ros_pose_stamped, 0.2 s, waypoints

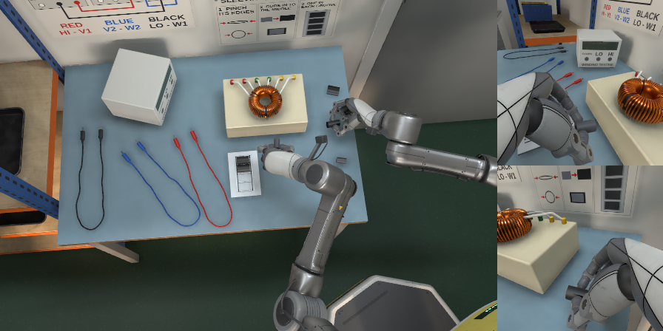R 720 -140 46, 23 59 -78, 94 -35 0, 4, tips 17 36 122, 19 65 123, 7 47 71, -11 45 63. L 739 53 109, 48 -35 -81, -59 -81 0, 3, tips 17 -37 122, 19 -65 123, 7 -47 75, -11 -43 67. Base. Camera 395 354 1382, 26 -15 -95, -56 -83 -2
right_pose: {position: {x: 0.7203, y: -0.1401, z: 0.0457}, orientation: {x: -0.775, y: -0.536, z: -0.277, w: 0.190}}
right_gripper: {position: 0.0040}
right_thumb: {thumb_x: 0.0173, thumb_y: 0.0361, thumb_z: 0.1217}
right_index: {index_x: 0.0185, index_y: 0.0654, index_z: 0.1228}
right_middle: {middle_x: 0.0068, middle_y: 0.0473, middle_z: 0.0705}
right_ring: {ring_x: -0.0108, ring_y: 0.0447, ring_z: 0.0629}
left_pose: {position: {x: 0.7395, y: 0.0533, z: 0.1091}, orientation: {x: 0.904, y: -0.292, z: 0.297, w: 0.097}}
left_gripper: {position: 0.0032}
left_thumb: {thumb_x: 0.0174, thumb_y: -0.0366, thumb_z: 0.1217}
left_index: {index_x: 0.0185, index_y: -0.0652, index_z: 0.1230}
left_middle: {middle_x: 0.0071, middle_y: -0.0469, middle_z: 0.0752}
left_ring: {ring_x: -0.0106, ring_y: -0.0435, ring_z: 0.0672}
base: {forward: 0.0000, left: 0.0000, turn_left: 0.000}

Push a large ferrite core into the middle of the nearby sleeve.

right_pose: {position: {x: 0.6991, y: -0.0848, z: 0.0517}, orientation: {x: -0.762, y: -0.527, z: -0.310, w: 0.214}}
right_gripper: {position: 0.0014}
right_thumb: {thumb_x: 0.0173, thumb_y: 0.0381, thumb_z: 0.1217}
right_index: {index_x: 0.0186, index_y: 0.0632, index_z: 0.1226}
right_middle: {middle_x: 0.0068, middle_y: 0.0481, middle_z: 0.0720}
right_ring: {ring_x: -0.0108, ring_y: 0.0452, ring_z: 0.0642}
left_pose: {position: {x: 0.7283, y: 0.0652, z: 0.1344}, orientation: {x: 0.860, y: -0.394, z: 0.292, w: 0.139}}
left_gripper: {position: 0.0000}
left_thumb: {thumb_x: 0.0174, thumb_y: -0.0435, thumb_z: 0.1197}
left_index: {index_x: 0.0195, index_y: -0.0581, index_z: 0.1209}
left_middle: {middle_x: 0.0071, middle_y: -0.0469, middle_z: 0.0721}
left_ring: {ring_x: -0.0106, ring_y: -0.0435, ring_z: 0.0642}
base: {forward: 0.0000, left: -0.0001, turn_left: 0.000}
